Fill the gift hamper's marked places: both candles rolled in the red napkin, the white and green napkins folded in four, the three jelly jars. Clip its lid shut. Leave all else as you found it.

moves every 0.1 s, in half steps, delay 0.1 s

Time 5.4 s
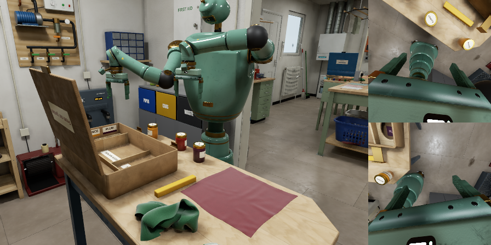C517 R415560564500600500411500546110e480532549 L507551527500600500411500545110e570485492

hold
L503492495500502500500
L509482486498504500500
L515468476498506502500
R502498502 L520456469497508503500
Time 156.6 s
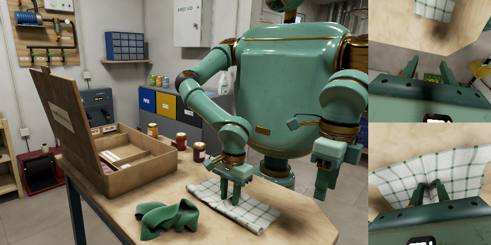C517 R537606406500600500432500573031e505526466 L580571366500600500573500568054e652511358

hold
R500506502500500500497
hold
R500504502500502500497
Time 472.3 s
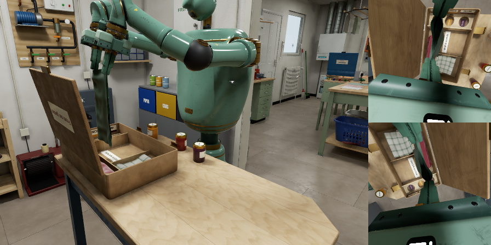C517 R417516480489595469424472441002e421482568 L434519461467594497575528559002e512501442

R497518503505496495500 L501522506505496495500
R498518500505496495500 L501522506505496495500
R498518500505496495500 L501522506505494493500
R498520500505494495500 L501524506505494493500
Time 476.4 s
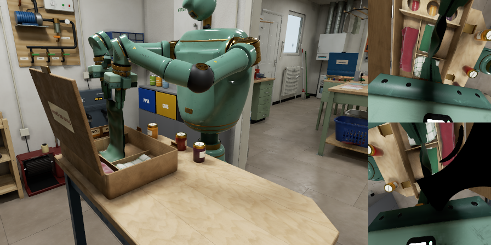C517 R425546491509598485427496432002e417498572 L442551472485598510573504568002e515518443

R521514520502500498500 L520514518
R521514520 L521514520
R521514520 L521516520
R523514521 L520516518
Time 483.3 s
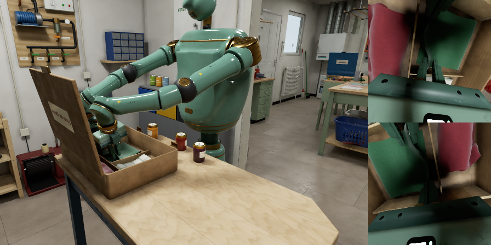C517 R415600482515598490427504432002e432526554 L436599468505595530570476567013e503531464

R500498498 L492502494493500506500
R500496498 L490502492492500508500
R500490498498500502500 L490500490490500510500
R498486500497500505500 L490500490490500512500
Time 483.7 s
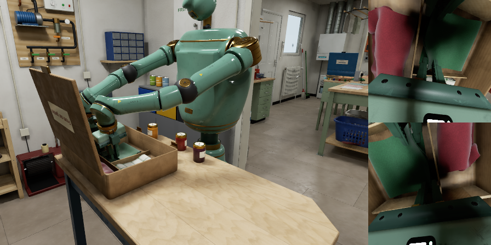C517 R415600482515598489427503432013e432526553 L435599466502597526571481567013e504532464

R498482500497500505500 L492498490490500510500
R500476500497500503500 L492496492490500510500
R500468498497500503500e483480514 L494490493490500510500
R500462498497500503500e483476514 L497484495490500510500
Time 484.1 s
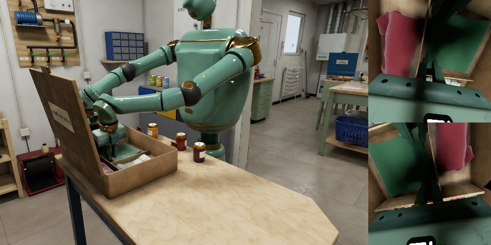C517 R414596482512598487427500432013e430525556 L432599464494598518572491569013e507534460

R500458500495500505500 L497472497490500510500
R502456502493500506500 L498458498490500512500
R503452503493500506500 L498444498490500512500
R502444502495500505500 L502434500492500510500
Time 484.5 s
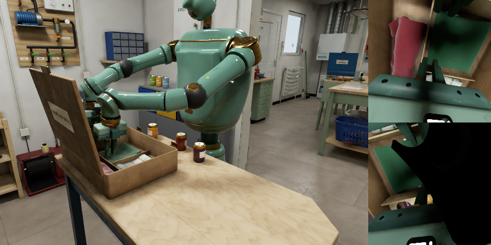C517 R414588481508598484427495432013e425520560 L432594463486598511573502569013e511535455

R505442503495500507500 L505428505494500508500
R508446506494500508500 L510428508493500506500
R508454508495500505500 L510438510495500505500
R508460508497500503500 L510456510497500503500
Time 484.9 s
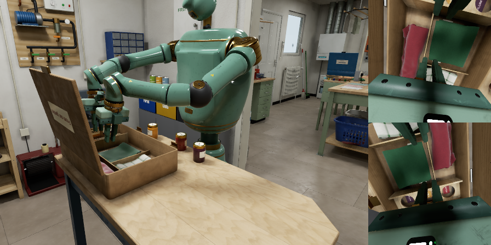C517 R415576482503598479427488433013e421515566 L432579464480598505572511568013e515531449

R505478505 L505476505
R502492502 L502492502500500500500
hold
hold
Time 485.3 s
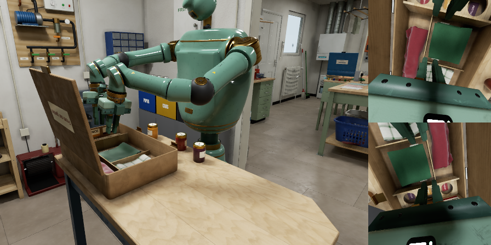C517 R416571483501597478427486433013e420512568 L434573465478598504572514568013e516529447

R509498512502500500505 L513494495498500498500
R517498523506500501513 L529490485495500497500
R526496535508500500500 L544488478495500497500
R532496542511500502510 L555486471495500495500
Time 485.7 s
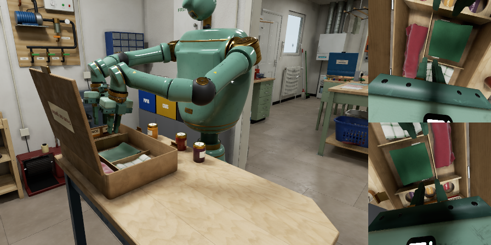C517 R418571485501598479427487433026e419511569 L436572464479598502572514568013e517529445

R538496551515500501500 L566484467492498494500
R541496556516500500511e490474521 L572482463490498494500
R544496558516500500500 L574482463490498494500
R544496558516500498509 L574482463490498492500
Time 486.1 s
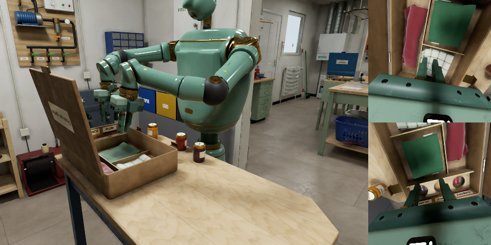C517 R425570495500599488427492432047e417508574 L449569457482598497572516568013e527527437

R544496558514502499500 L576484463490498492500e554484467
R546498557514502499503 L576486463490500492500e557486471
R547500555510500500500 L576488465
R548500551504500499504 L574490465
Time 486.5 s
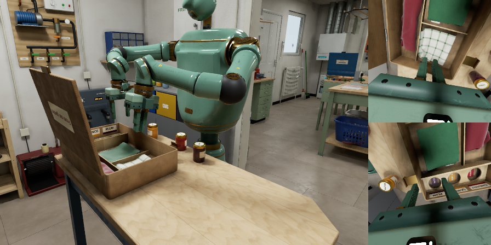C517 R434570507500600498427499432058e416504578 L465566449486598489572517567013e539524430

R548504551502500500500 L576494465
R550504550502500500503 L576496465
R550504550 L576498465
R550504550500500500503 L574498465
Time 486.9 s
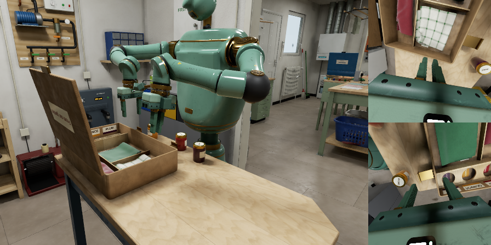C517 R444570518500600500427499432065e415503583 L480565442487598488572517567013e555521425

R550506548 L574498465
R547508547502500498504 L574496465
R545514545 L576496465
R540522540 L574496465
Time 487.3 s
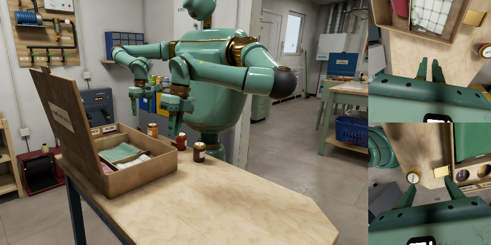C517 R454572528500600499427499432073e414503587 L496564435487598488572517567013e573518424

R534528533 L569498468
R527530527 L561498470
R519530520 L550498476
R513526511 L537498481
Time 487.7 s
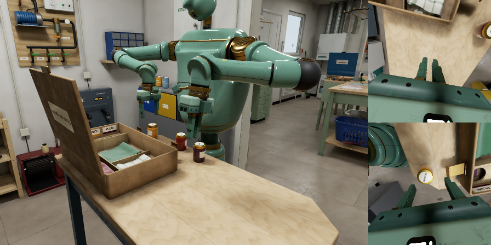C517 R461577535500600500427500432073e414507589 L510564428487599489572517567013e589512427

R508516506 L521500491
hold
hold
L500498500
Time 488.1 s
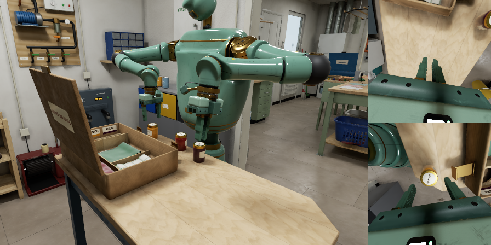C517 R463581537501600500427500432073e415510589 L515564425487599489572517567013e595509428

R500500500
R502506498
R503512497498498502503
R503522497
R504530499500500500493
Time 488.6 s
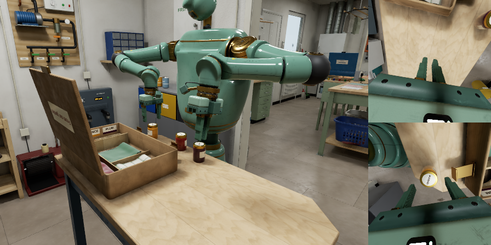C517 R463582536500600500427500432075e415511588 L515564425488599489572517567013e595509428

R504534499
R502534500
R502530500
R500528502500500500496
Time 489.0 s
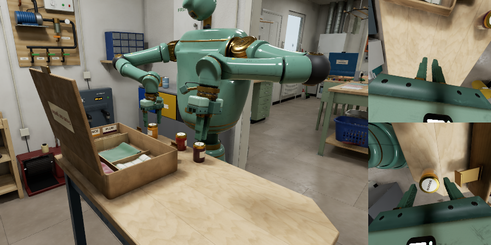C517 R463589536500600500427500432068e416516588 L515564425488599489572517567013e595509428

R500522502
R500516500
R500508500
hold
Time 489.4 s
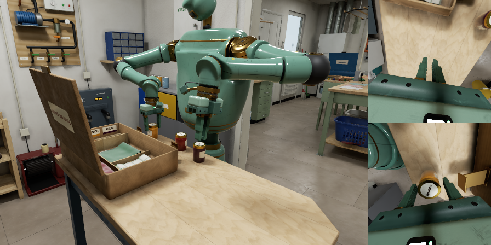C517 R463594536500600500427500432064e417519588 L515564425488599489572517567013e595509428

hold
R500500500500500500503
hold
R502500500500500500494
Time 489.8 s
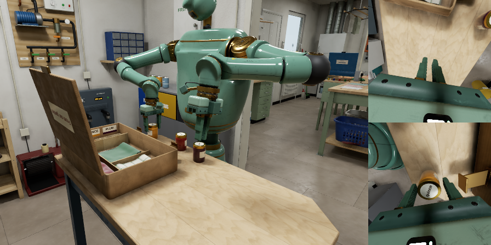C517 R463595536500600500427500432068e417519588 L515564425488599489572517567013e595509428

R502498502498500500487
R500498502
R500500500500500500500
R500500500
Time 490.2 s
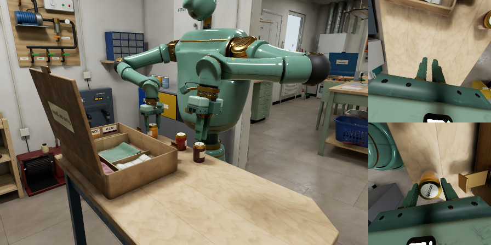C517 R463594536500600499427499432054e417519588 L515564425488599489572517567013e595509428

hold
R500498500500500500489
hold
hold
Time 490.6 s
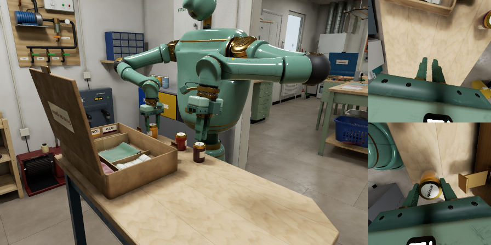C517 R463595536500600500427500432051e417519588 L515564425488599489572517567013e595509428

hold
R500500502500500500492
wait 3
R500486500
R500470500
R500452500
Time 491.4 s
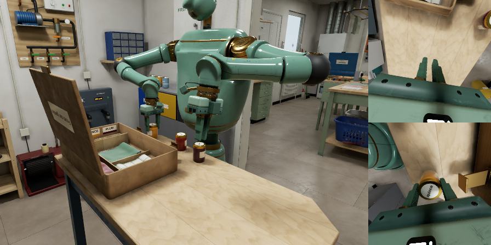C517 R463594536500600500427500432051e417519588 L515564425488599489572517567013e595509428

R500442500
R500432498
R499428496
R490432494e496458501
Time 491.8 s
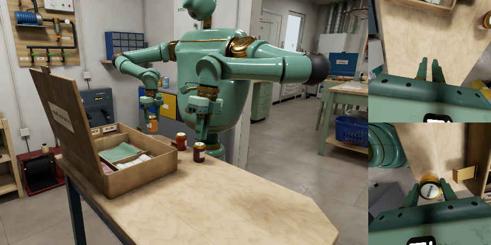C517 R463582536500600499427500432051e415511588 L515564425488599489572517567013e595509428

R479442488e496464509
R463454480e498466509
R450464470
R443472464
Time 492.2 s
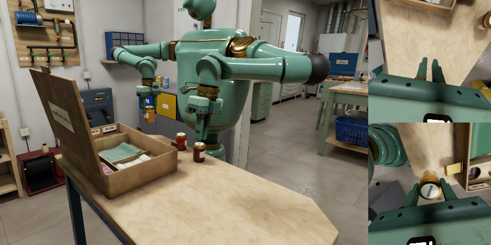C517 R459570533500600500427500431051e414502589 L515564425488599489572517567013e595509428

R440476462
R440482462
R440490460
R438496461
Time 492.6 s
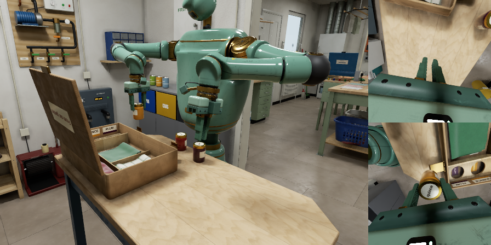C517 R447565526500600500427500432051e414499589 L515564425488599489572517567013e595509428

R436500461
R437500465
R437500465
R436500463
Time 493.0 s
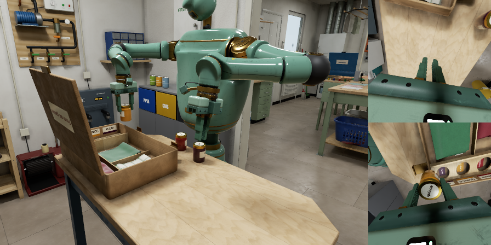C517 R433565517501600500427501432051e414500586 L515564425488599489572517567013e595509428

R436500461
R436500461
R436500461
R438502463
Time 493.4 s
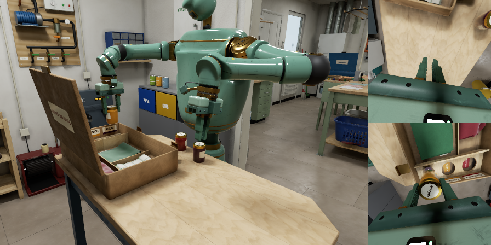C517 R420566509501600500427501432051e415501581 L515564425488599488572517567013e595509428

R443508464
R454524469500502502500
R466540475
R478550484
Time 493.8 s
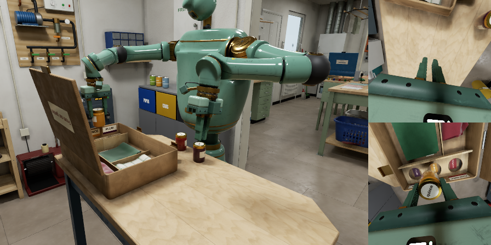C517 R408568501501600500427501432051e417504573 L515564425488599488572517567013e595509428

R490554492
R497548497
R500536498
R502518500
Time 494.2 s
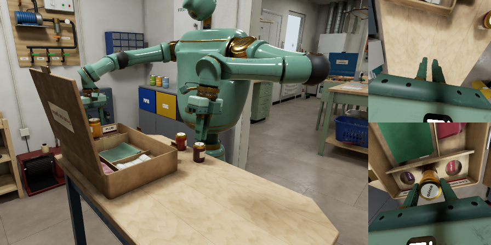C517 R405579499500600501427501432051e419511569 L515564425488599489572517567013e595509428

hold
hold
hold
hold
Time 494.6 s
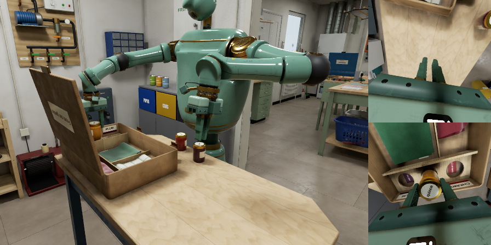C517 R405581499500600500427500432051e420513569 L515564425488599489572517567013e595509428

R500502502498500500500
R501506504
R499510504
R499510504
R500510502
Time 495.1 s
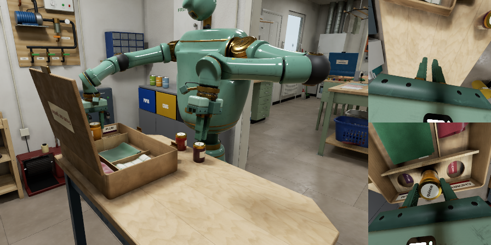C517 R405583499500600500427500432051e420514570 L515564425488599489572517567013e595509428

R500508502
R500508502
R500510502
R502510500
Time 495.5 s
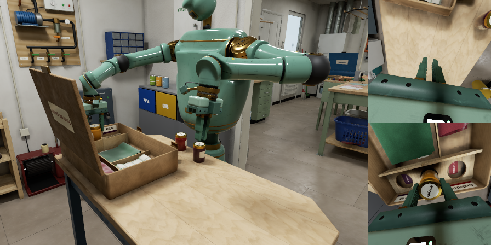C517 R405585500500600500427500432051e420515570 L515564425488599489572517567013e595509428

R502508500
R500510502
R500510502
R502510502
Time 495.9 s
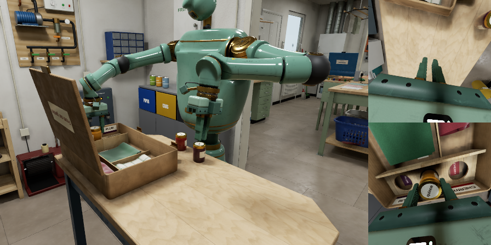C517 R405588500500600500427500432051e420516569 L515564425488599489572517567013e595509428

R502510500
R500510500
R500508500
R500508500
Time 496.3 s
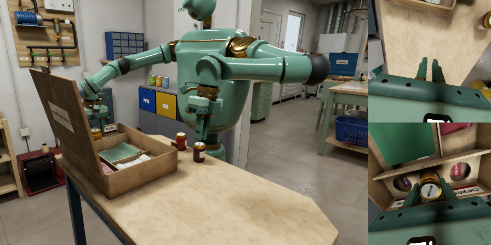C517 R405590500500600500427500432051e421518569 L515564425488599489572517567013e595509428

R500510500
R500510502
R500510502
hold
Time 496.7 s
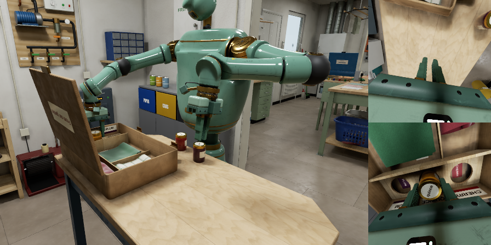C517 R405593500500600500427500432051e421519568 L515564425488599489572517567013e595509428

R500498502
hold
hold
hold
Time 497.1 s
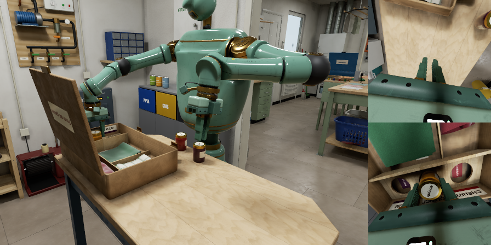C517 R405593500500600499427500432051e421519569 L515564425488599489572517567013e595509428

hold
hold
R500500500500500500514
R500500500500500500512
hold
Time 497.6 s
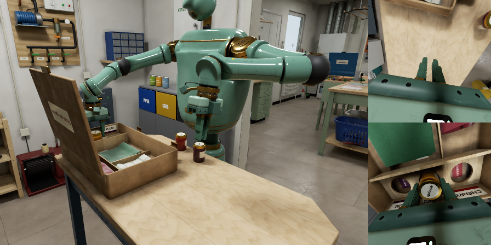C517 R405593500500600500427500432062e421519568 L515564425488599489572517567013e595509428

hold
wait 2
R500496502
R500492502
R500486500
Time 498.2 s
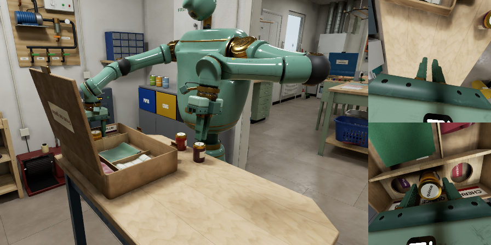C517 R405592500500600500427500432063e421519568 L515564425488599489572517567013e595509428

R502478500
R502464500
R500452500
R504444501
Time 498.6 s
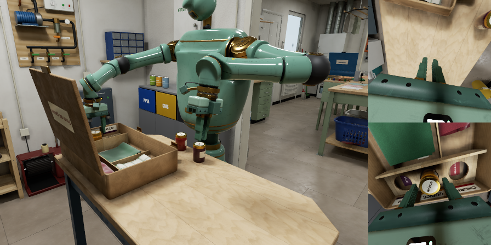C517 R405585500500600499427499432063e420515570 L515564425488599489572517567013e595509428

R515442501
R529448500500498498504
R543458499
R557468498
